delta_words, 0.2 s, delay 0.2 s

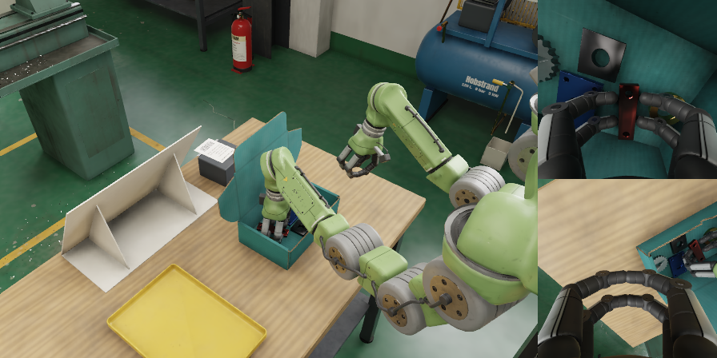R 240 886 1001, -23 97 0, -87 -20 -46, 0, tips 19 -6 129, 18 4 130, -18 5 130, -18 -5 131. L 25 1014 891, 0 100 0, -29 0 -96, 26, tips 18 22 129, 18 -20 129, -18 -21 130, -18 21 129. Base. Camera 1018, 0 67 74, 100 0 0

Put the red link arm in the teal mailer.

R right 0 open 1t500512491i500480485m500479484r500522484 L up 12 open 4t500501500i500497500m500498499r500504501 B500500500
